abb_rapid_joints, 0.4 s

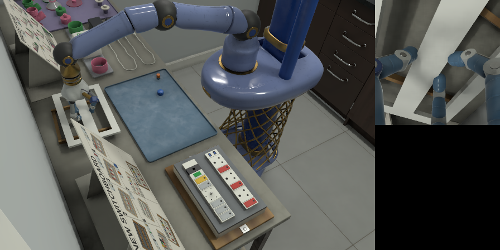R joints 6 66 2 43 -2 71 1, 699 -63 43, 0 0 -100, 99 -11 0, 37, tips 0 -36 147, 21 11 144, -16 13 145. Torso joints 523. Base. Camera 818 842 927, -36 -57 -74, -87 49 5
MoveAbsJ [6.4,66.3,1.8,42.6,-1.6,70.9,0.9], vmax, fine, tool0;
g_MoveTo 37.1;
Set_thumb [0.0,-35.6,147.0];
Set_index [20.6,11.2,144.1];
Set_middle [-16.3,12.6,145.3];
Set_torso [523.3];
Set_base [0.0,0.0,0.0];

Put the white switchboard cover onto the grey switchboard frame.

MoveAbsJ [6.6,56.8,1.8,55.9,-1.5,67.1,1.1], vmax, fine, tool0;
g_MoveTo 22.0;
Set_thumb [0.0,-14.7,139.9];
Set_index [20.5,2.2,142.0];
Set_middle [-11.5,-4.3,139.5];
Set_base [0.1,-0.2,0.0];
